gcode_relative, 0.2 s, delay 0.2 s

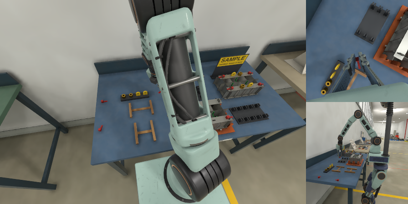R 515 -45 133, 17 -27 -95, -74 -67 6, 13. Base. Camera -8 120 730, 58 -12 -81, -20 -98 0

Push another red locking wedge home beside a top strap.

G91 G1 X-40.3 Y-37.3 Z8.9 A-3.8 B-2.9 C-11.8 S0.0
